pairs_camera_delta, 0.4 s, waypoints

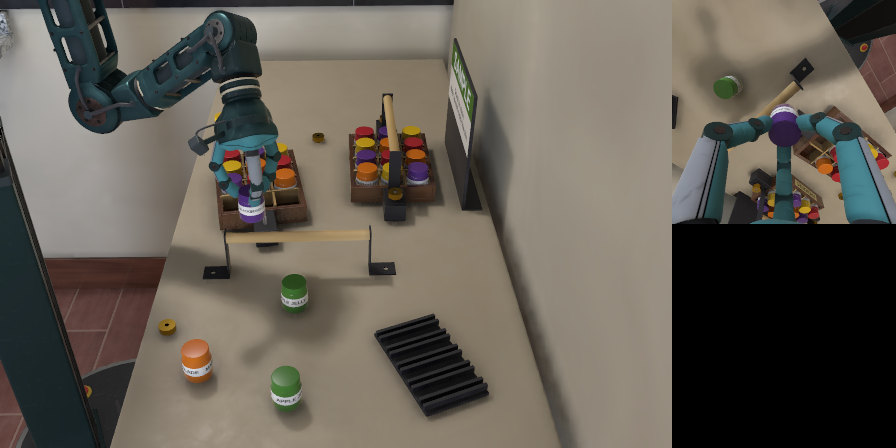R -136 -54 1156, 1 82 58, -31 -55 78, 32, tips 0 -24 152, 22 13 152, -20 12 152. Base. Camera 1632, -1 -81 -59

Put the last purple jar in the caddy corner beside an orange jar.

position x=+41 y=-64 z=+125 rotation rx=+0.5 ry=-3.6 rz=-2.8 grip=-15 thumb thumb_x=+0 thumb_y=+29 thumb_z=-17 index index_x=-37 index_y=-21 index_z=-27 middle middle_x=+37 middle_y=-19 middle_z=-27 | base forward=+0 left=+0 turn_left=+0.0
